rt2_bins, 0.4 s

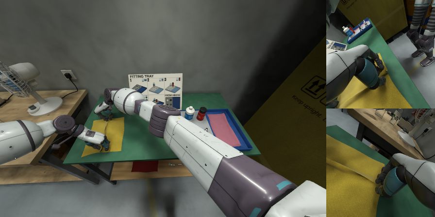R 714 409 20, 0 0 -100, 1 100 0, 6, tips 21 31 152, 32 54 152, 9 59 152. L 480 359 19, 0 -1 -100, 0 100 -1, 16, tips 22 -32 152, 33 -80 153, 8 -57 151. Base. Head -3 46. Camera 160 -5 681, 70 -3 -72, -5 -100 0

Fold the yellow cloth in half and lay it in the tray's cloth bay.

0 128 128 127 128 128 128 255 128 132 128 128 127 127 128 126 127 128 128 127 128 128 128 254 128 124 127 128 132 127 128 130 127 128 128 128 128 128
